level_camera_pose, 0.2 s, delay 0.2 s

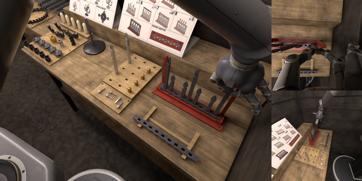R 289 465 348, 24 95 21, 77 -6 -64, 7, tips 0 -16 175, 30 108 170, 0 15 177, -30 95 176. Base. Camera 668, -5 79 62, 100 6 0
R572616337524595521577494436007t500500500i500500500m500500500r500500500 B500500500

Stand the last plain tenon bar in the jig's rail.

R572618337526594521577493436000t500522489m500465481r500501500
